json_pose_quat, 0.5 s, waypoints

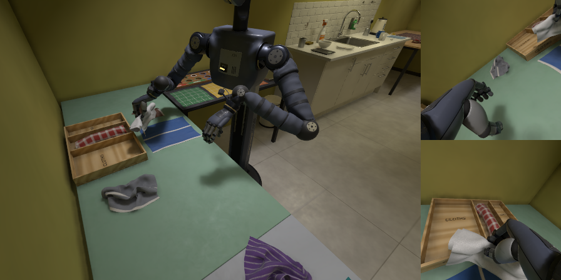R 493 -296 152, 31 10 -95, 51 -86 7, 0, tips 15 39 125, 23 53 126, 4 50 126, -13 48 121, -28 90 109. L 403 122 178, 13 -4 -99, -96 25 -14, 60, tips 15 -9 124, 21 -84 125, 4 -84 125, -13 -85 122, -28 -87 109. Base. Camera 997 567 732, -63 -48 -61, -62 78 2
{"right": {"position": [0.493, -0.296, 0.152], "rotation": [0.007, -0.950, -0.265, -0.165], "gripper": 0.000, "thumb": [0.015, 0.039, 0.125], "index": [0.023, 0.053, 0.126], "middle": [0.004, 0.050, 0.126], "ring": [-0.013, 0.048, 0.121], "little": [-0.028, 0.090, 0.109]}, "left": {"position": [0.403, 0.122, 0.178], "rotation": [0.041, -0.608, 0.791, -0.057], "gripper": 0.060, "thumb": [0.015, -0.009, 0.124], "index": [0.021, -0.084, 0.125], "middle": [0.004, -0.084, 0.125], "ring": [-0.013, -0.085, 0.122], "little": [-0.028, -0.087, 0.109]}, "base": [0.000, 0.000, 0.000]}

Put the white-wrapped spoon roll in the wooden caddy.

{"right": {"position": [0.571, -0.481, 0.150], "rotation": [-0.117, -0.980, -0.025, -0.161], "thumb": [0.017, 0.058, 0.118], "index": [0.020, 0.041, 0.122], "middle": [0.004, 0.044, 0.123], "ring": [-0.013, 0.048, 0.122]}, "left": {"little": [-0.027, -0.086, 0.110]}}
